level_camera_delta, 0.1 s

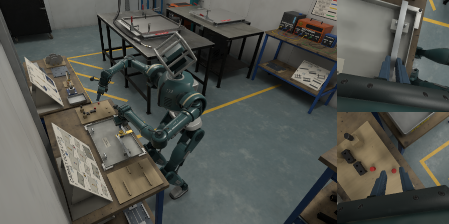R -480 986 1397, -38 92 -5, -13 0 99, 30. L -260 1017 1124, -21 92 34, 85 0 52, 13. Base. Camera 1055, 3 62 79, 100 -5 0

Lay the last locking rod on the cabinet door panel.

R498517500500500500500 L500502500500500500515 B500500500
